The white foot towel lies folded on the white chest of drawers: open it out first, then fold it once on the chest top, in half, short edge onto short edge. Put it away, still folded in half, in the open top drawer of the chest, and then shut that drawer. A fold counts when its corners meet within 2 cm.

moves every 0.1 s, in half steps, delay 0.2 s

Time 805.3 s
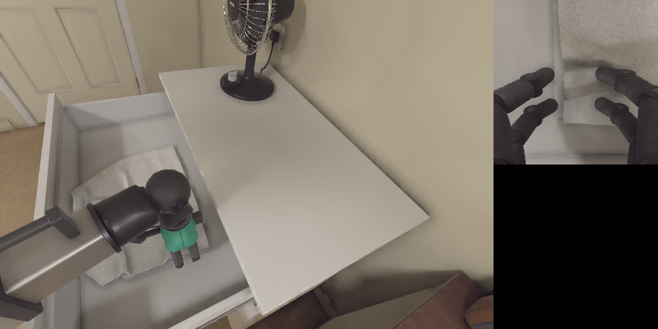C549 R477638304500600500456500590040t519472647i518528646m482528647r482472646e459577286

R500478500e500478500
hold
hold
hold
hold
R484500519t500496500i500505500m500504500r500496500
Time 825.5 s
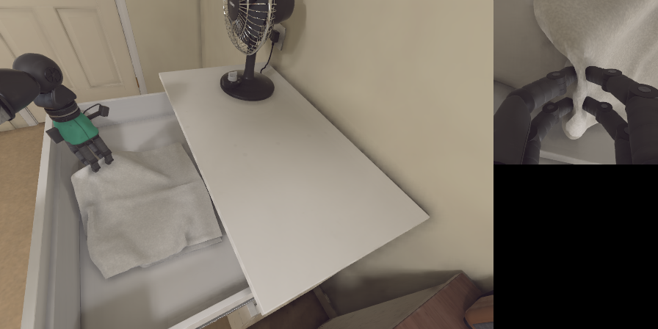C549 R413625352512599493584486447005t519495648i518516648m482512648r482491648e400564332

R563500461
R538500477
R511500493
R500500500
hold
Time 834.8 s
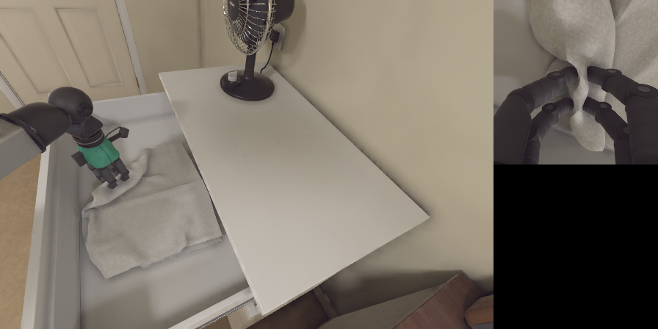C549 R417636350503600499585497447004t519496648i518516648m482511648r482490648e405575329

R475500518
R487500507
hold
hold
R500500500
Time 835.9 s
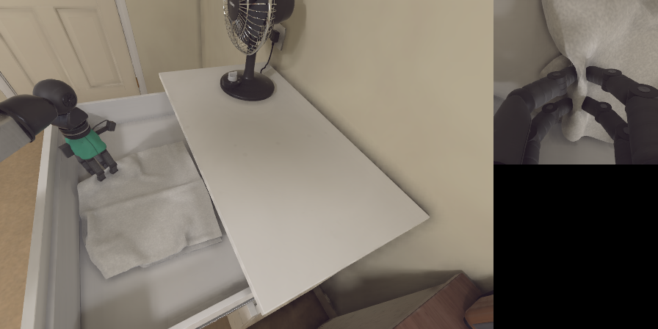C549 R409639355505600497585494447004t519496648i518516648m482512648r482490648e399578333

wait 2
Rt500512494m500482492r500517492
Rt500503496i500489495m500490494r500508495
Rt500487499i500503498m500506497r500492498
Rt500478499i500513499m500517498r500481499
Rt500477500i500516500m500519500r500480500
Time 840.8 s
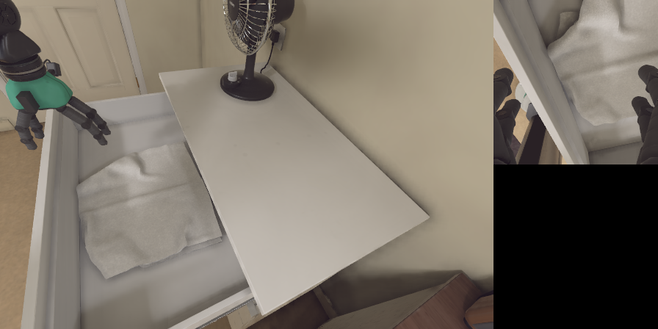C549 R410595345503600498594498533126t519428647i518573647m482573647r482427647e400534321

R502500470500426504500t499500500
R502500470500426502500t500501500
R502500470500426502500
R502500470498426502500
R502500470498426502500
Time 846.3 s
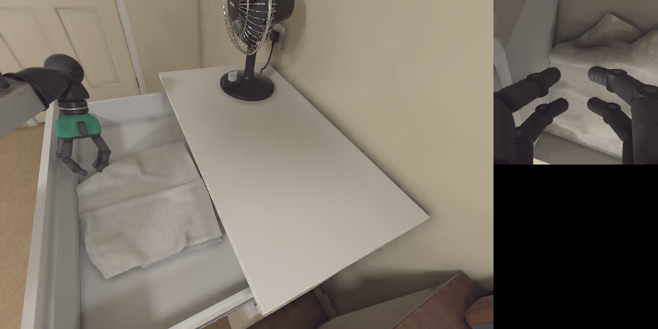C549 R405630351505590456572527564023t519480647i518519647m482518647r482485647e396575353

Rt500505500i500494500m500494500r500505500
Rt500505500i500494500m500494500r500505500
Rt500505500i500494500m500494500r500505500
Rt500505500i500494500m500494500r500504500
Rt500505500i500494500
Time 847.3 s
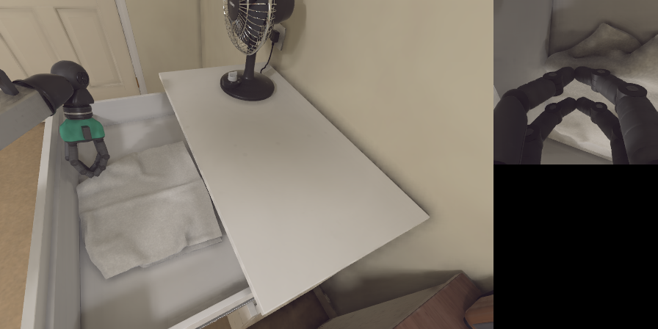C549 R405632352501591459574527561000t519492647i518506647m482507648r482494647e399576353

R492510529521524516500t500526484i500463473m500462472r500538472
R492506527519524516500m500462472
R492504527517524517500
R492500523515522515500
R497498518511516511500
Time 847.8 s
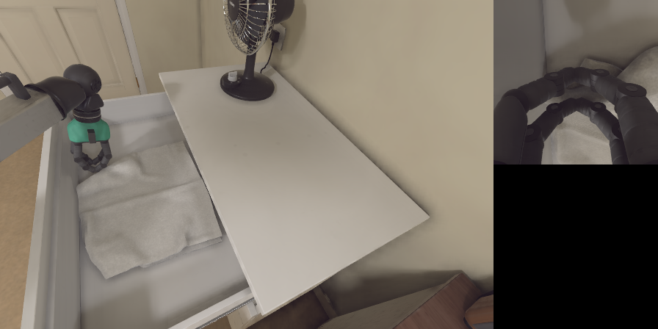C549 R402635361481596477583528548000t519495646i518504646m482505647r482496646e407576350

R497498510506508506500
hold
hold
hold
R500506500e502506500
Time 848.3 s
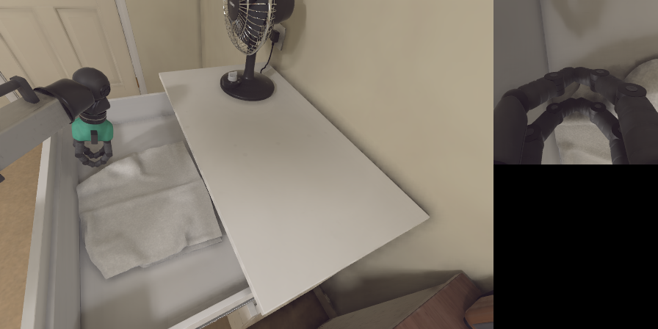C549 R400634364472595486585531542000t519495646i518504646m482505647r482496646e410576349

R500520500e502520500
R500536500e500534500
R500542500e500540500
R500534500m500461472r500538472e500534500
R500518500e500518500
hold
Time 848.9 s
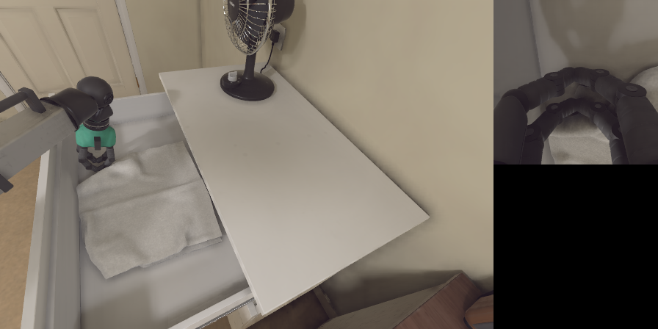C549 R400642364472595486585531542000t519495646i518504646m482505647r482496646e410584349

hold
hold
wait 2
R500502500
hold
R500502500
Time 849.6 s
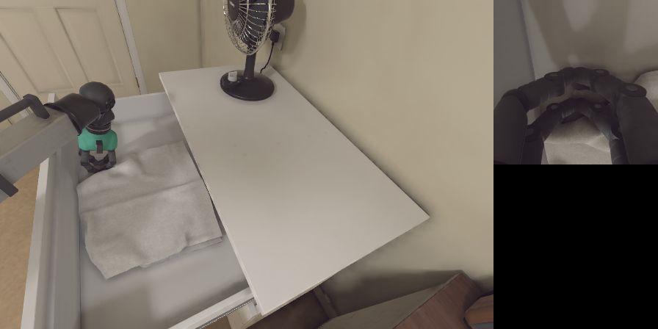C549 R400643364472595486585531542000t519495646i518504646m482505647r482495646e410585349

Rr500539472
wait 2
R491502507
R483500513
R477500518500502502500
R472500522
R468500524500500502500
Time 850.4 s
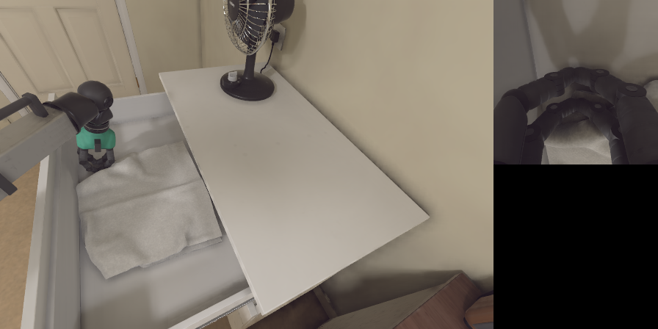C549 R397644367472595486585532541000t519495646i518504646m482504647r482495647e407585351

R468498524
R475498518
R483498511
R492500505
hold
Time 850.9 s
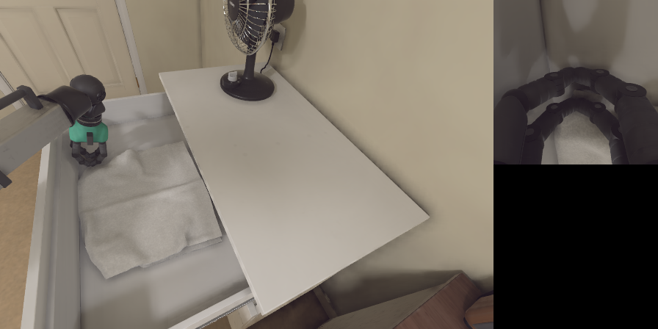C549 R390643372471595486585532541000t519495646i518504646m482505647r482495647e402585356

hold
R500500500
R500494500
R500484500e502486502
R500474500e502474502
R500464500e502466502
R500454500e504460502
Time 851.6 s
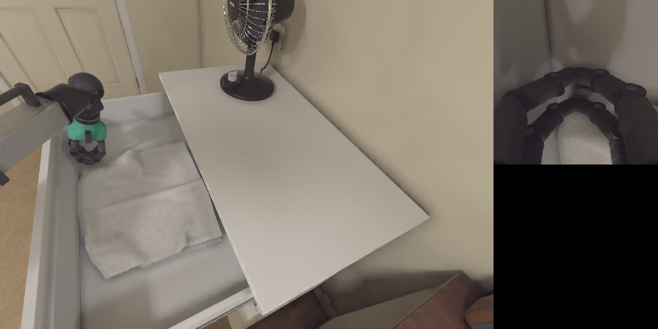C549 R390641372471595486585532541000t519495646i518504646m482505647r482495646e401582357

R500446500e506456504
R500444500500500500500e508456505
R500446500m500462472r500538472e506458502
R500444500e504458502
R500446500e502458502
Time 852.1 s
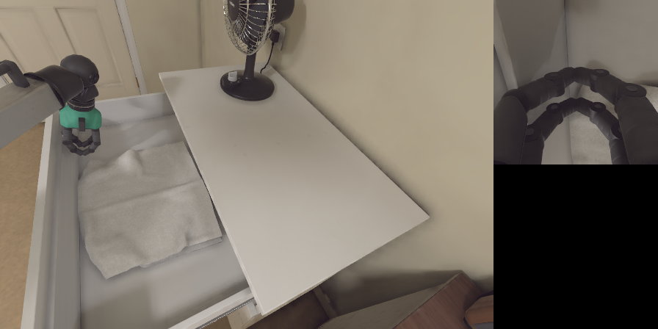C549 R389629372469594485585534541000t519495646i518504646m482505647r482495646e402570357

R500448500e502458500
R500448500e500458500
R500446500e502458502
R500446500e502458502
R500446500e502458502
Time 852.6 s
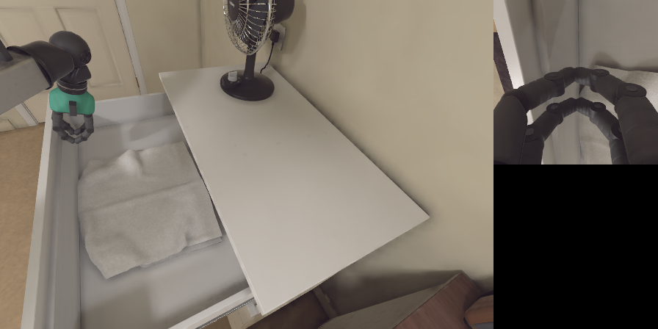C549 R389616372469594485585534541000t519495646i518504646m482505647r482495646e402557357

R500446500e502458502
R500446500e502458502
R500446500e502458502
R500446500e502458502
R500448500e500458500
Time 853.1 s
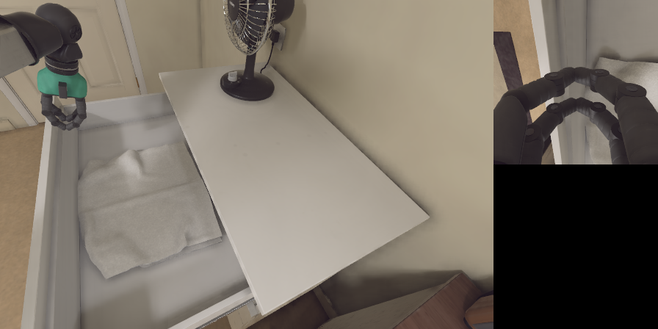C549 R389604372469594485584534541000t519495646i518504646m482505647r482495646e402545357

R500454500e498458500
R500464500e496462498
R500480500e498478500
R500494500
hold
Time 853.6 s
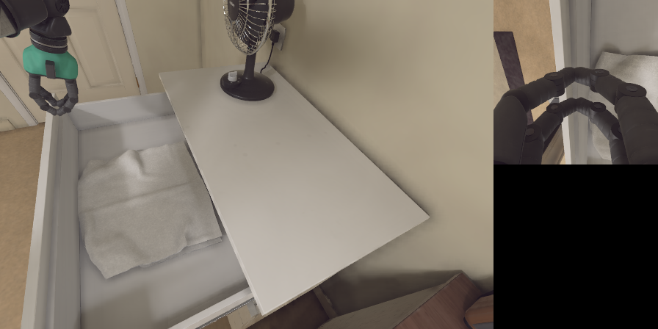C549 R390593372471595486585533541000t519495646i518504646m482505647r482495646e402534357

hold
hold
R507502483506484498500t500523486i500465476m500464474r500536475
R515504465512468499500t500502501i500487495m500486494r500514494
R522504446516452497500t500462508i500536508m500535507r500465507
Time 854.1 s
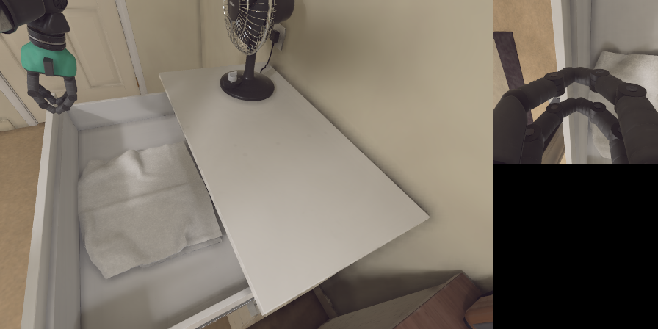C549 R390593371472595486583531546000t519495646i518504646m482505647r482495646e402535355

R529506434520440496500t500437503i500557505m500566501r500434501
R531506430522436496500t500447499i500568498m500563499
R531506430521434494500t500466493i500544493m500541493r500459493
R529508430519434491500t500485495
R530506428517434491500
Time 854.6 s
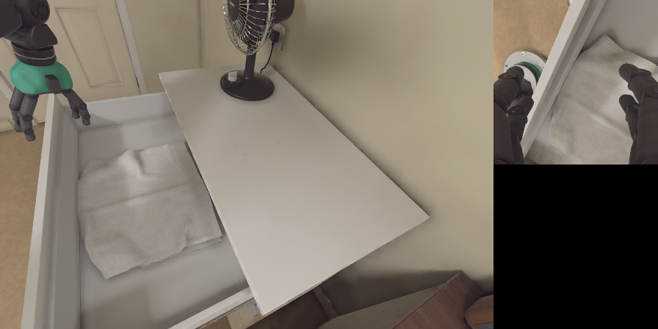C549 R398595353482598491546516587118t519433649i518567649m482567649r482433649e402534335

R529504430513432491500r500497499
R529502432511432491500t500500499
R531502430511432491500t500501500
R529502432511436489500
R522502446507448490500
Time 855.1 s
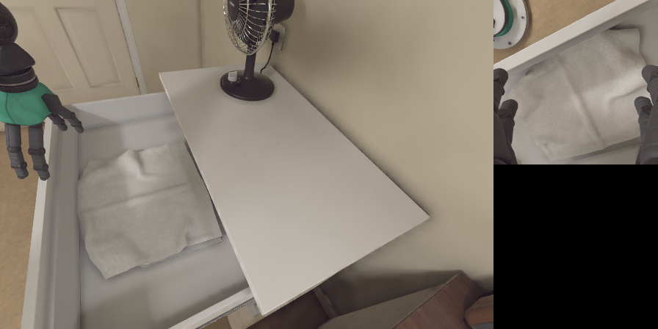C549 R407596334494600497484502599126t519425646i518574647m482573647r482426647e403534312

R515502463503464492500
R509502483500482496500
R502500496
hold
hold
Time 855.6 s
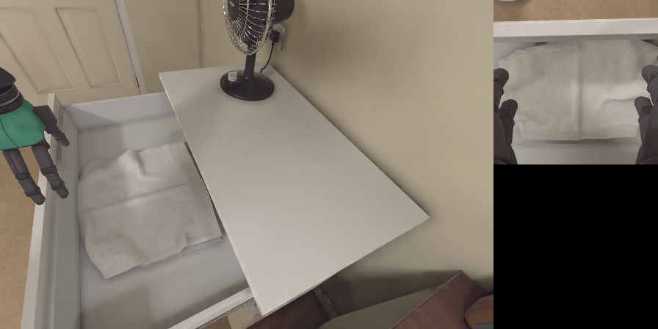C549 R411596325500600500456500590126t519426647i518574647m482573647r482426647e402534302

R506498527500510496500t500505500i500496500m500497500r500504500
R516498557499518492500t500511500i500491500m500491500r500509500
R523500586497526490500t500508502i500488503m500489503r500512503
R530500605499534488500t500500499i500499499m500500499r500501499
R533500613499536486500t500500499i500498499m500498499r500502499
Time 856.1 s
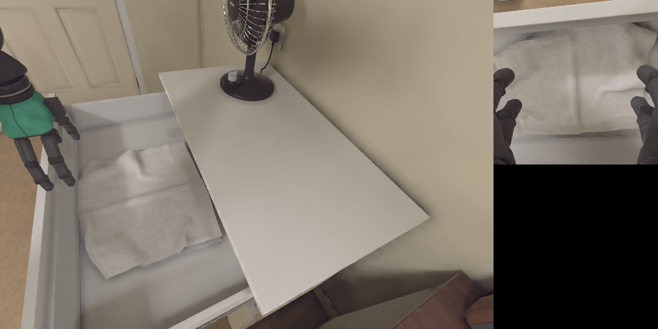C549 R414596337505600498468503595115t519435647i518565648m482565648r482434648e403534314

R531498613501536486500i500500498m500500498
R532496611503534484500t500504500i500498499m500498499r500502499
R532496611503534484500t500511502i500485502m500485502r500516502
R531494613503536484500t500502500i500499500m500499500r500501500
R531494613503536484500
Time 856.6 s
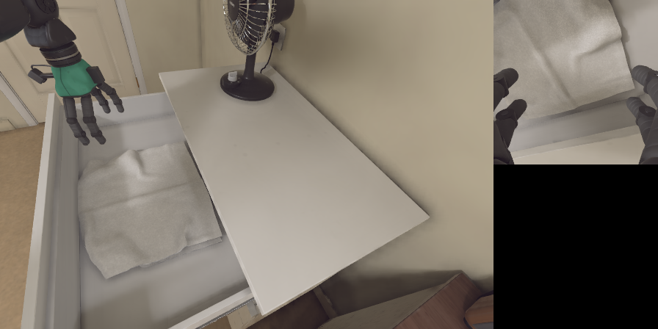C549 R424595368517598495502504600106t519438647i518560647m482561647r482440647e406534347

R532494611505534484500i500507499r500493499
R530492607505532484500
R524494584505526488500
R516496557505516492500
R508496527504508494500
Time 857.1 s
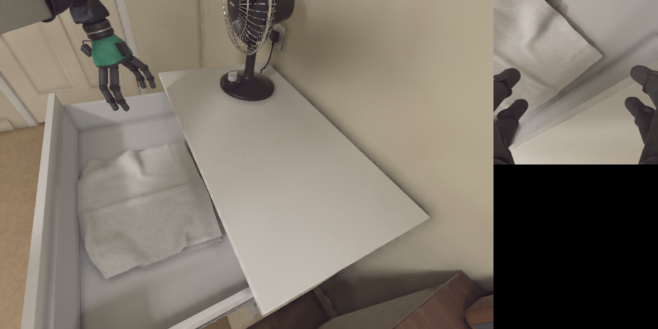C549 R432593397529595491534498594109t519437647i518563647m482563647r482438647e408534378

hold
R500500500500500500500
R500500500
hold
R500506498e500506498
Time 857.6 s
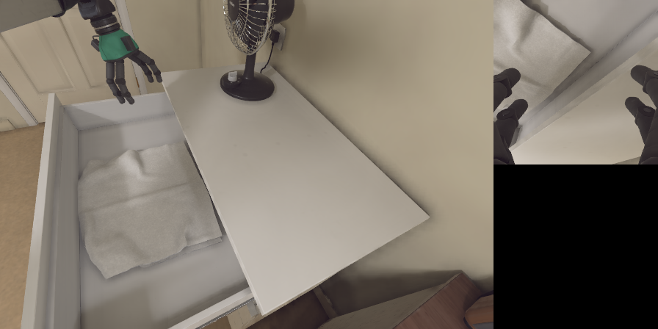C549 R433593401530595492537496593109t519437647i518563647m482563647r482438647e408534382

R500518500e500518498
R500530500e500530500
R500540500e500538500
R500550500e504542498
R500558500e506544498
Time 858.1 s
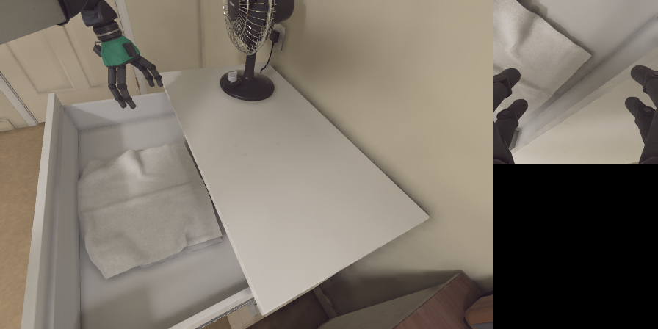C549 R433599400530595492537496593109t519437647i518563647m482563647r482438647e408540381

R500554500e504542498
R500554500e502542500
R500552500e500542500
R500554500e502542500
R500554500e502542500
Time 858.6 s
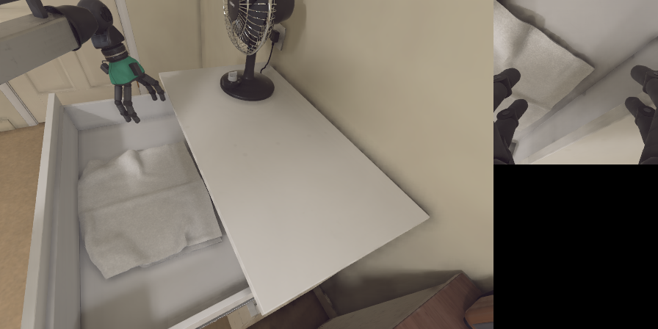C549 R433612400529595492537496593109t519437647i518563647m482563647r482438647e409553381

R500554500e502542500
R500554500e502542500
R500554500e500542500
R500554500e502542500
R500554500e502542500
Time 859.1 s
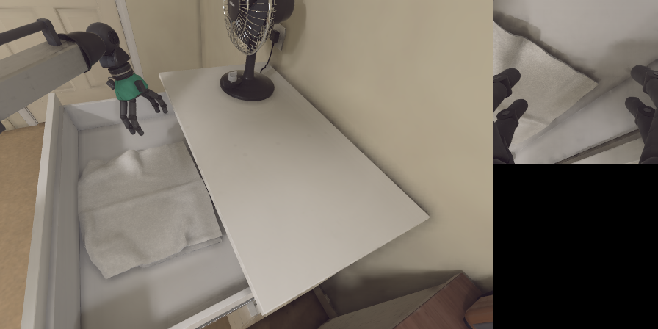C549 R433624400529595492537496593109t519437647i518563647m482563647r482438647e409566381

R500552500e500542500
R500544500e496542502
R500534500e496536502
R500516500e498518502
hold
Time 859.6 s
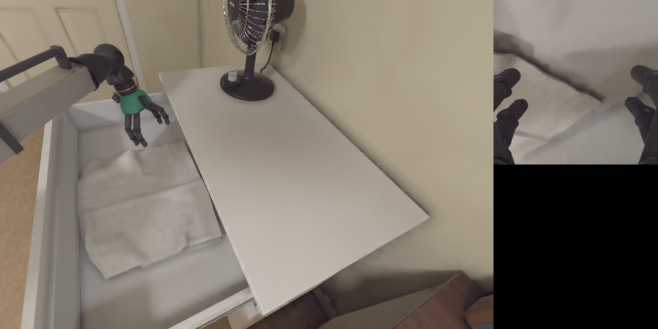C549 R433636400530595492537496593109t519437647i518563647m482563647r482438647e408577381

hold
hold
R500500500500498500500t500501500
R502500498500492498500t500511500i500492500m500491500r500508500
R506498494500482498500t500513500i500489500m500489500r500511500
R513498491500474496500i500489500m500489500r500511500
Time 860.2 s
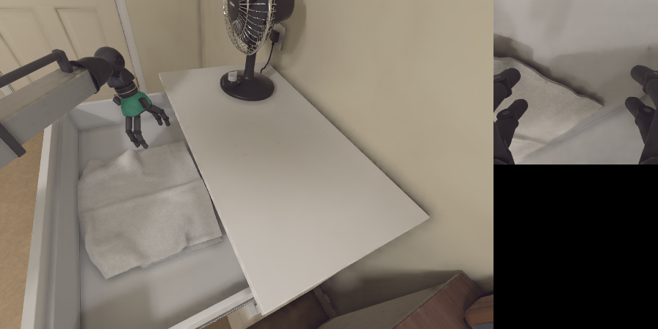C549 R433636400531595492536496593108t519438647i518563647m482562647r482438647e408578381

R519496489498468494500t500505500i500489500m500489500r500511500
R521496490498464494500i500489500m500489500r500511500
R523496490498464496500t500504500i500489500m500489500r500511500
R525496490498466494500t500506500i500489500m500488500r500511500
R525496494498464494500t500508500i500488500m500488500r500512500
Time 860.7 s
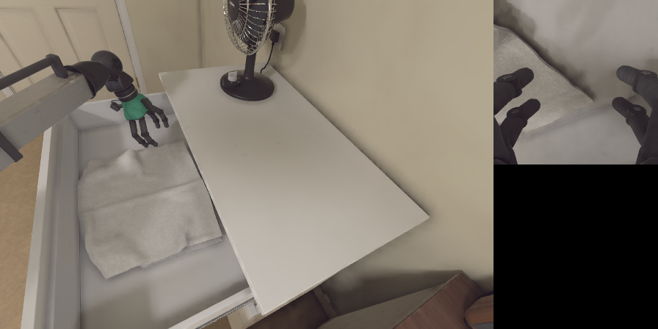C549 R438635398536593501508496600078t519451647i518545647m482544647r482455647e410578373

R529496494498464494500t500508500i500488500m500488500r500512500
R533496494498466494500t500511500i500489500m500495500r500510500
R536496497498466494500t500512500i500494500m500494500r500506500
R538496501498466494500t500511500i500496500r500504500
R532496500500472494500t500506499i500488497m500486497r500512497
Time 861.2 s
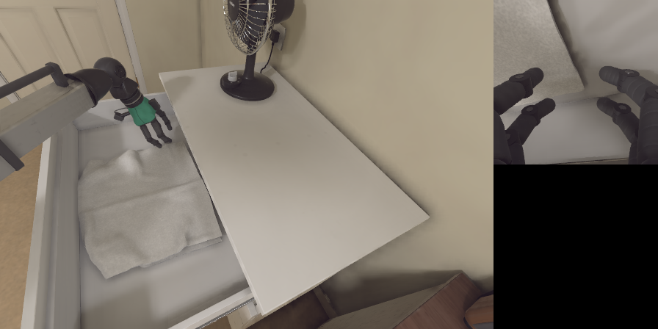C549 R446634397539591512474498596048t519465647i518528647m482530647r482471647e416578365

R524496500500482496500t500503500i500499500m500498500r500501500
R512498499500492498500
R504500500500498498500i500505501r500495501
hold
R500500502500500500500
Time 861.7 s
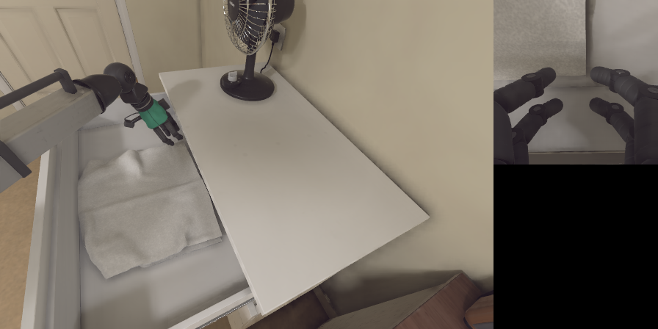C549 R452633397539590519456500590035t519473647i518525647m482524647r482475647e420578362

R500502500
R500510500e500512500
R500526500e498526500
R500538500e498538500
R500538500e498538500
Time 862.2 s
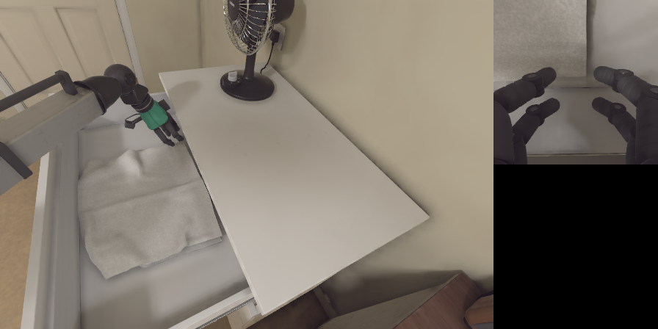C549 R453636397539590519456500590037t519474647i518526647m482525647r482474647e420580362

R500526500e498526500
hold
hold
hold
Rt500501500
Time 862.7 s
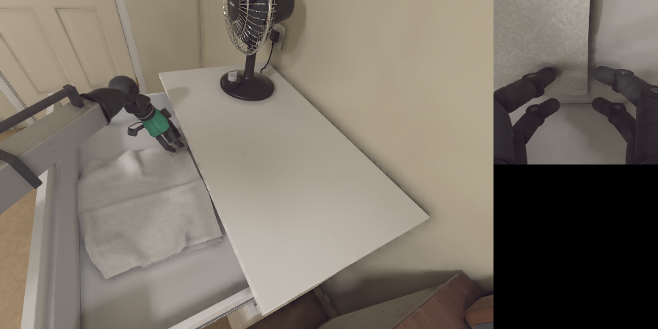C549 R453641397539590519456500590037t519474647i518526647m482525647r482474647e420586362

hold
R500500498
R500500496
R501500492
R503500488t500499500
R505500486
R505500484
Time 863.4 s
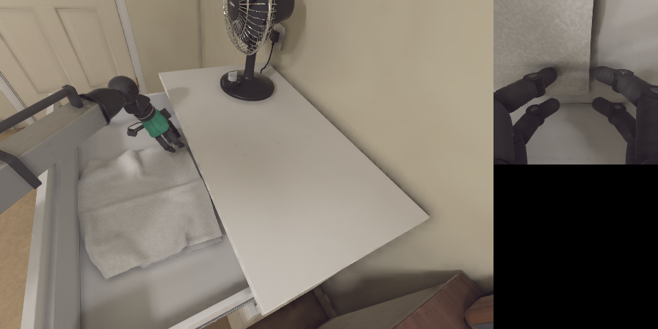C549 R453641396539590519456500590035t519475647i518526647m482525647r482474647e420586360

R503500486
R503500490
R502500494
Rt499499500
R500500498
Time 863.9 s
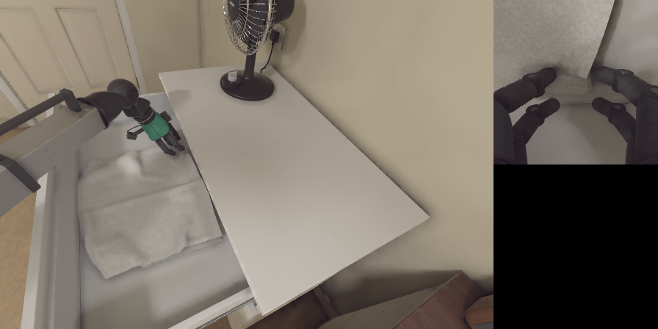C549 R454641393539590519456500590036t519474647i518526647m482525647r482474647e421586357

hold
Rt501500500
hold
Rt500505500i500495500m500495500r500505500
Rt500505500
Rt500505500i500495500m500494500r500505500
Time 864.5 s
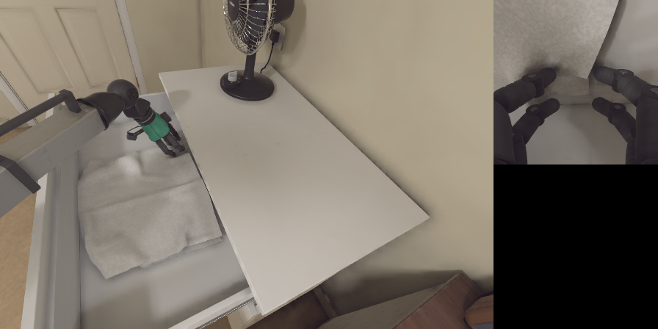C549 R454641392539590519456500590035t519475647i518525647m482525647r482475647e421586357

Rt500505500i500495500m500494500r500505500
Rt500505500i500495500m500494500r500505500
Rt500505500i500495500m500494500r500505500
Rt500505500i500494500m500494500r500505500
Rt500505500i500494500m500494500r500505500
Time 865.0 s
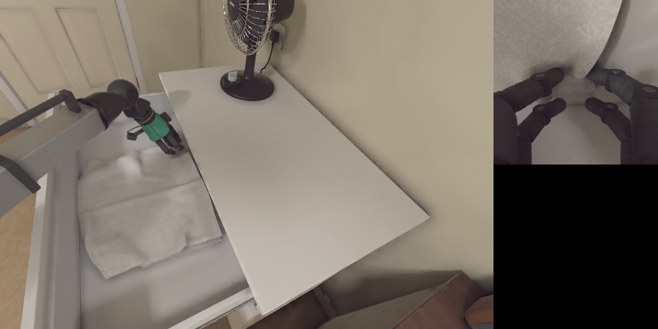C549 R454641392539590519456500590019t518483647i518517647m482516647r482483647e421586357

Rt500505500i500494500m500494500r500505500
Rt500505500i500494500m500494500r500505500
Rt500505500i500494500m500494500r500505500
Rt500505500i500494500m500494500r500505500
Rt500506500i500493499m500494500r500506500
